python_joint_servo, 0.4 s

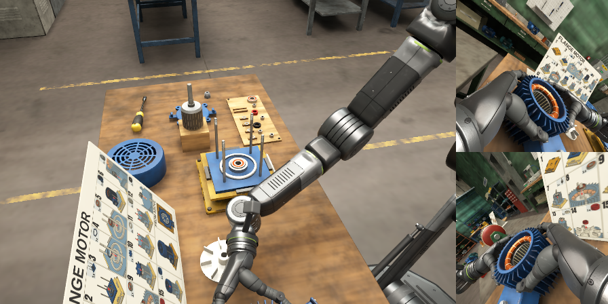R joints 34 8 -18 43 104 -48 -18, 590 -43 97, -6 96 -26, 100 6 -1, 96, tips 13 -23 117, 20 118 116, 3 118 119, -13 114 118, -28 109 99. L joints 28 7 -17 55 97 -38 -10, 586 31 96, 6 -96 -27, -100 -7 0, 96, tips 14 26 116, 20 -120 116, 3 -119 118, -13 -116 117, -28 -108 100. Torso joints 365. Base. Camera 750 158 702, -37 -68 -64, -87 49 -1
right.servo_j([0.601, 0.146, -0.308, 0.759, 1.807, -0.837, -0.306])
right.gripper.move(0.096)
right.move_thumb(0.013, -0.023, 0.117)
right.move_index(0.020, 0.118, 0.116)
right.move_middle(0.003, 0.118, 0.119)
right.move_ring(-0.013, 0.114, 0.118)
right.move_little(-0.028, 0.109, 0.099)
left.servo_j([0.484, 0.126, -0.294, 0.953, 1.692, -0.665, -0.175])
left.gripper.move(0.096)
left.move_thumb(0.014, 0.026, 0.116)
left.move_index(0.020, -0.120, 0.116)
left.move_middle(0.003, -0.119, 0.118)
left.move_ring(-0.013, -0.116, 0.117)
left.move_little(-0.028, -0.108, 0.100)
torso.move(0.365)
base.move(0.000, 0.000, 0.000)

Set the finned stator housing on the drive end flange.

right.servo_j([0.597, 0.113, -0.315, 0.762, 1.798, -0.808, -0.310])
right.move_thumb(0.015, -0.019, 0.118)
right.move_index(0.021, 0.112, 0.119)
right.move_middle(0.004, 0.114, 0.120)
right.move_ring(-0.012, 0.112, 0.119)
left.servo_j([0.492, 0.086, -0.305, 0.936, 1.684, -0.640, -0.185])
left.move_thumb(0.015, 0.023, 0.116)
left.move_index(0.021, -0.113, 0.120)
left.move_middle(0.004, -0.115, 0.120)
left.move_ring(-0.013, -0.112, 0.118)
left.move_little(-0.028, -0.108, 0.099)
